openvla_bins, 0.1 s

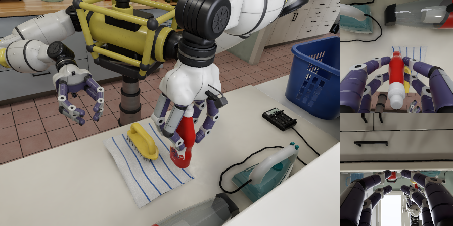R -313 3 893, 49 78 -39, 83 -27 50, 30, tips 29 -28 234, 29 28 235, -29 27 235, -29 -28 234. L 39 61 682, -8 78 62, -83 29 -47, 36, tips 30 31 234, 29 -30 234, -29 -28 234, -29 28 234. Camera 630, 11 -78 -61

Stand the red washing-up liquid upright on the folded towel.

128 128 128 128 128 128 39 128 128 128 128 128 128 128 128 128 128 128 128 124 136 132 128 128 128 26 128 128 128 128 128 128 128 128 128 128 128 128
